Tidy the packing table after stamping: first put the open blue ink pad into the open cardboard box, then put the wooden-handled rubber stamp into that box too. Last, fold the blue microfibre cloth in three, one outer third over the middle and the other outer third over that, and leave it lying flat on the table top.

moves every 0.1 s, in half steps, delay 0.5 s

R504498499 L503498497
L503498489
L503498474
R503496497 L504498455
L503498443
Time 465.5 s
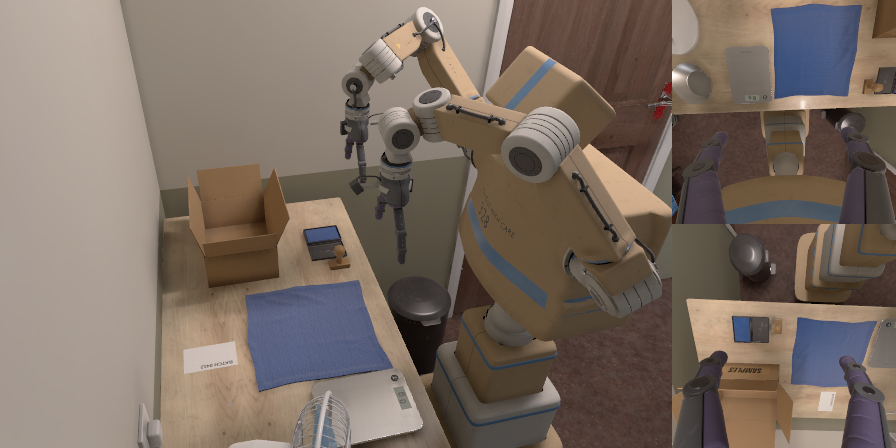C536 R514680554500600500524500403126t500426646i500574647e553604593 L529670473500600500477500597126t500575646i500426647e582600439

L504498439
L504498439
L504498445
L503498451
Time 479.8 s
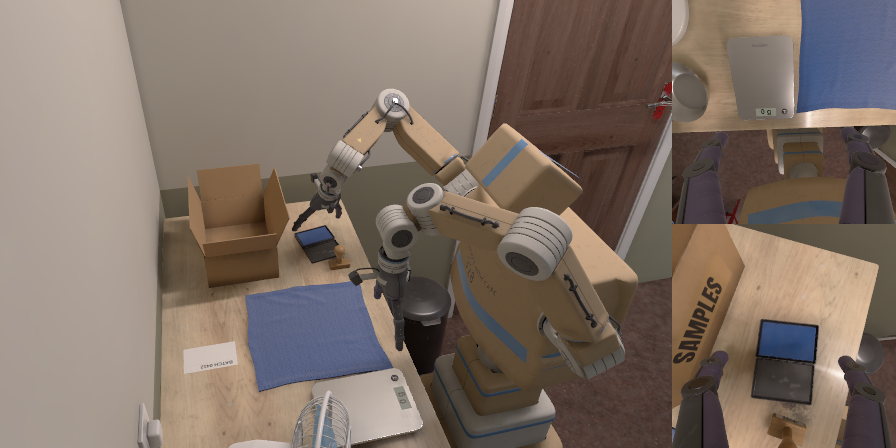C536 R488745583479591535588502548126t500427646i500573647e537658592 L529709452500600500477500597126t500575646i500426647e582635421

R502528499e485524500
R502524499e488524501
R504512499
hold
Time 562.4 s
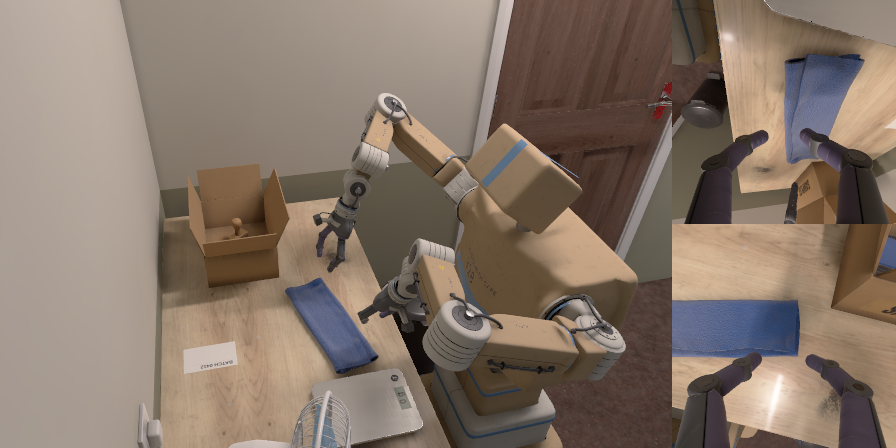C536 R495739534467593484457500590050t500466646i500533647e536661594 L526742484469588535413488453035t500526646i500474646e554673407

R519424518508500485500 L531426448502502493500e550446447
R517438516507500488500e521464480 L526438458
R513458509506500490500e519468480 L519456470501500496500
R508478506e511480487 L510476485
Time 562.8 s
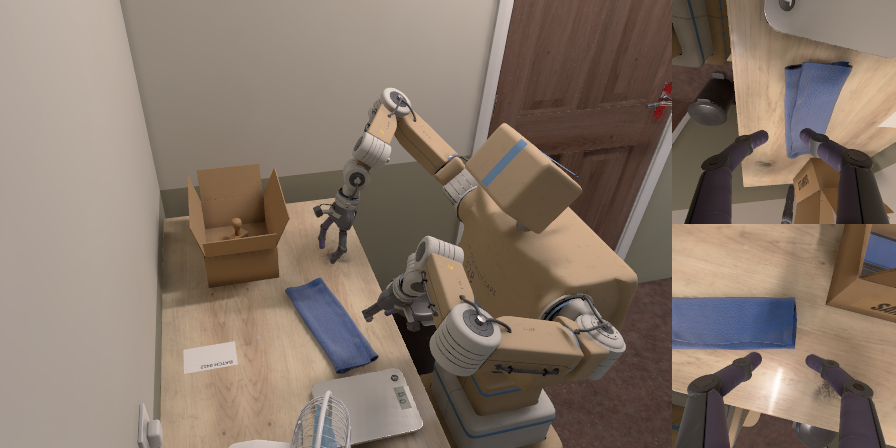C536 R498730537472595486457500590050t500466646i500533647e540655594 L530732477471588537412491453035t500526646i500474646e558668399

hold
L501496498
R502498499
hold
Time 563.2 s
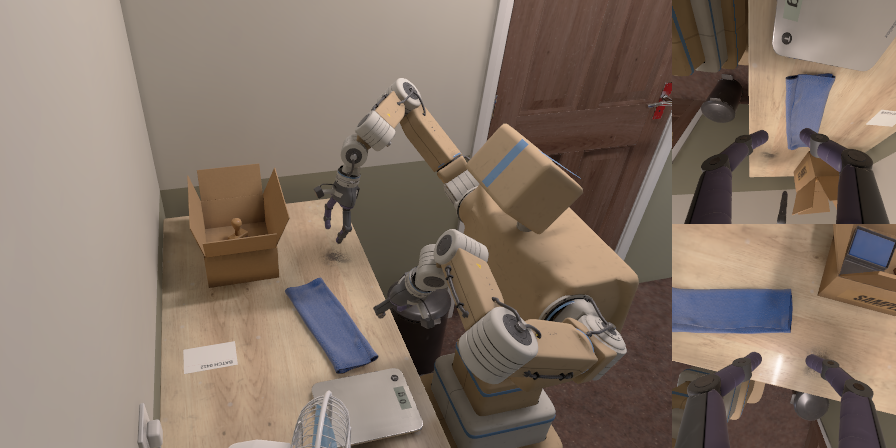C536 R501718540481598490456500590050t500466646i500533647e546648592 L535720469474589538412494454035t500526646i500474646e566660390

hold
hold
hold
hold
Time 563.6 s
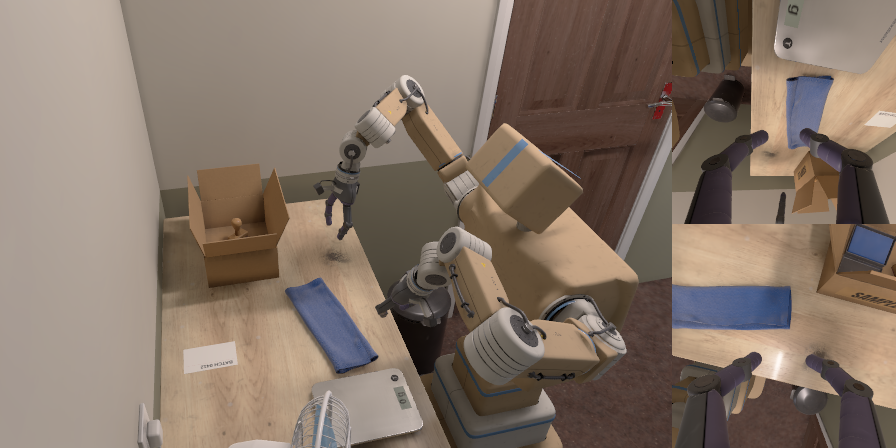C536 R501717540481598491456500590050t500466646i500533647e546647591 L535719468475589538412495454035t500526646i500474646e567659390

hold
hold
hold
hold
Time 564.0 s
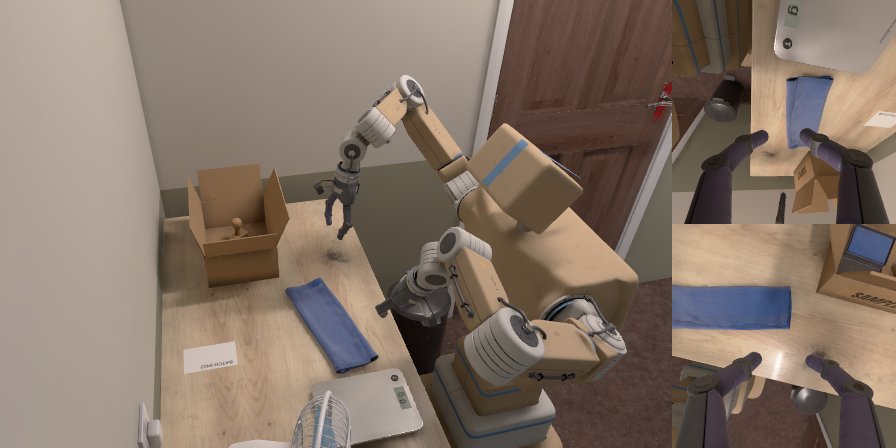C536 R501717540481598491456500590050t500466646i500533647e546647591 L535719468475589538412495454035t500526646i500474646e567659390

hold
hold
hold
hold
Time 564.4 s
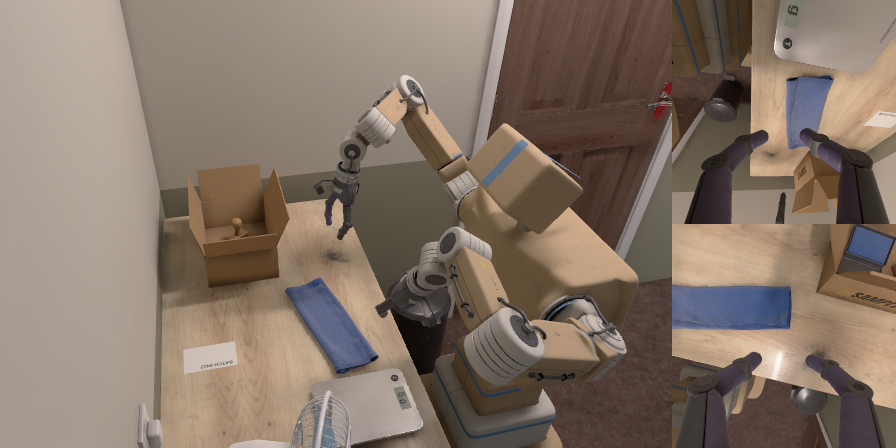C536 R501717540481598491456500590050t500466646i500533647e546647591 L535719468475589538412495454035t500526646i500474646e567659390

done
